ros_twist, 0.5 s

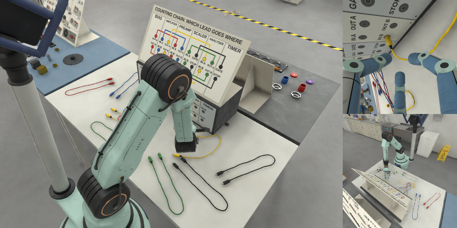R 472 80 90, 68 51 -53, -61 -1 -79, 30, tips 0 -23 147, 20 12 147, -20 12 147. Base. Camera -130 -355 925, 52 46 -72, 66 -75 0

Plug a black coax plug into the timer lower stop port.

twist: {linear: {x: -0.107, y: -0.125, z: -0.019}, angular: {x: -0.24, y: -0.24, z: 0.91}}
gripper: {position: 0.030}
thumb: {thumb_x: 0.000, thumb_y: 0.000, thumb_z: 0.000}
index: {index_x: 0.000, index_y: 0.000, index_z: 0.000}
middle: {middle_x: 0.000, middle_y: 0.000, middle_z: 0.000}
cmd_vel: {linear: {x: 0.000, y: 0.000}, angular: {z: 0.000}}
